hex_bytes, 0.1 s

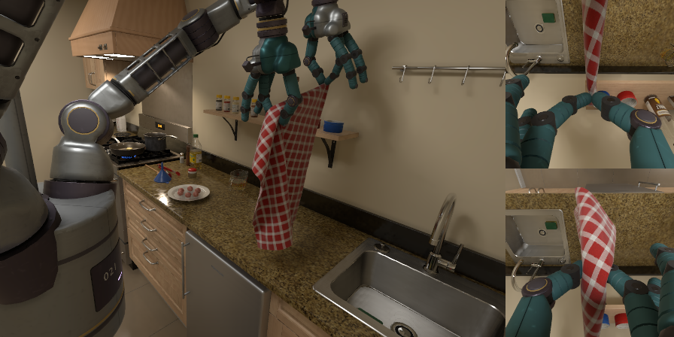R 92 94 857, 19 96 19, -71 0 71, 0, tips 0 -16 233, 37 124 232, 0 12 236, -37 135 229. L 269 -39 1030, 22 95 21, -70 0 71, 0, tips 0 18 231, 37 -125 232, 0 -8 234, -37 -124 232. Camera 669, 2 31 95, 100 -7 0

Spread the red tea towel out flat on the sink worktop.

800800800800800800FFF800800800800800800800800800800800800800800800800800800FFF800800800800800800800800800800800800
